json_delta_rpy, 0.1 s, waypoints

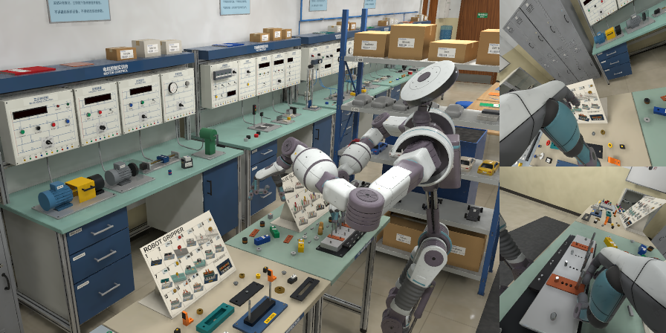R 385 -153 34, -27 4 -96, 24 97 -3, 11, tips 25 35 134, 27 77 136, 9 55 79. L 599 401 378, -1 0 -100, -96 -29 1, 83, tips 22 13 152, 22 -127 153, 8 -54 94. Base. Camera -56 2101 1169, 37 -86 -34, -92 -40 0

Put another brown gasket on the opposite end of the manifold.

{"right": {"position": {"x": -0.7, "y": -0.2, "z": -0.4}, "rotation": {"roll": 0.0, "pitch": 0.0, "yaw": 0.1}, "grip": 0.11, "thumb": {"thumb_x": -0.1, "thumb_y": -2.2, "thumb_z": 0.0}, "index": {"index_x": 0.2, "index_y": 1.0, "index_z": 0.0}, "middle": {"middle_x": 0.0, "middle_y": 0.0, "middle_z": 0.1}}, "left": {"position": {"x": -0.1, "y": -0.1, "z": 0.2}, "rotation": {"roll": -0.3, "pitch": 0.6, "yaw": 0.4}, "grip": 0.65, "thumb": {"thumb_x": -0.1, "thumb_y": -3.9, "thumb_z": 0.8}, "index": {"index_x": -0.1, "index_y": 3.0, "index_z": 0.8}, "middle": {"middle_x": 0.2, "middle_y": -0.1, "middle_z": 0.8}}, "base": {"forward": 0.2, "left": 0.2, "turn_left": 0.0}}
